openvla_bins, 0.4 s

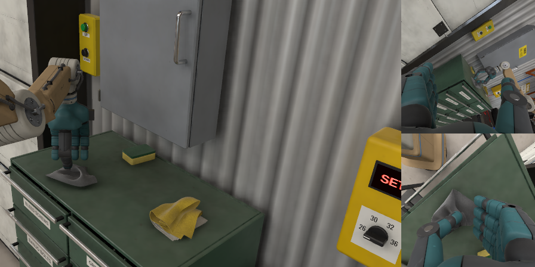R -398 70 1204, -9 91 40, -16 -41 90, 26, tips 0 -28 180, 43 24 184, 14 24 184, -14 24 184, -43 24 184. L -894 -23 1175, 88 -8 47, 33 -59 -73, 156, tips 0 96 180, 43 -93 184, 14 -93 184, -14 -93 184, -43 -93 184. Camera 634, 9 -91 -40

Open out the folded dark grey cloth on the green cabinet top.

127 142 135 128 128 128 31 128 131 127 128 126 127 128 126 127 128 126 127 128 126 127 128 128 128 128 128 128 255 128 128 128 128 128 128 128 128 128 128 128 128 128 128 128
